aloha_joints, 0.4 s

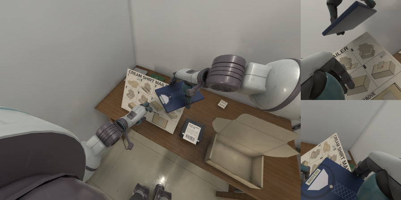R joints 88 46 -89 134 49 -64 54, 492 14 320, 5 4 -100, 74 67 7, 119, tips 21 -21 148, 30 130 153, 6 128 155. L joints -24 28 -8 138 5 -29 14, 419 160 147, 55 -18 -82, -78 26 -57, 37, tips 21 -29 153, 30 -87 154, 6 -87 155. Torso joints 565. Base. Camera 102 24 756, 56 20 -81, 33 -94 0
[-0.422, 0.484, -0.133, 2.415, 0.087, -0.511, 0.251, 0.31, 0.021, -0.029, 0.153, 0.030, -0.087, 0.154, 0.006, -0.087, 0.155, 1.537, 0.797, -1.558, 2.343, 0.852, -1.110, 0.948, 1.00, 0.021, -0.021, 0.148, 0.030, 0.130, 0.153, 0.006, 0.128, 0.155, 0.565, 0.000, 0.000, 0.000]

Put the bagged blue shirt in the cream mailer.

[-0.422, 0.486, -0.131, 2.414, 0.089, -0.510, 0.252, 0.31, 0.021, -0.029, 0.153, 0.029, -0.087, 0.154, 0.006, -0.087, 0.155, 1.537, 0.795, -1.558, 2.341, 0.852, -1.111, 0.948, 0.96, 0.019, -0.002, 0.152, 0.029, 0.106, 0.158, 0.006, 0.111, 0.157, 0.565, -0.053, -0.021, -0.222]
